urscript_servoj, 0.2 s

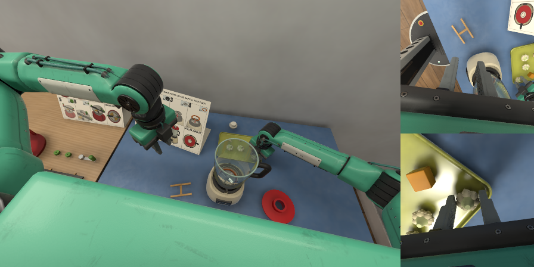R joints 52 37 -82 89 -121 75 -82, 555 -196 829, -1 0 -100, -69 -73 1, 37. L joints 92 50 -85 144 95 -92 -21, 339 172 1168, 0 -2 -100, 90 -43 1, 28. Torso joints 788. Base. Head 12 54. Camera 127 15 1569, 57 12 -82, 20 -98 0
servoj([0.9065, 0.6436, -1.4308, 1.5607, -2.1045, 1.3116, -1.4325]) # right
rq_move(170) # right
servoj([1.6052, 0.8781, -1.4917, 2.5198, 1.6619, -1.5996, -0.3668]) # left
rq_move(190) # left
set_torso([0.788])
set_base([0.000, 0.000, 0.0000])
set_head([0.2013, 0.9509])

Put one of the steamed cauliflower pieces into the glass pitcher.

servoj([0.9276, 0.6606, -1.4214, 1.6006, -2.0881, 1.3434, -1.4208]) # right
rq_move(176) # right
set_base([0.000, 0.000, -0.0001])
set_head([0.2040, 0.9504])
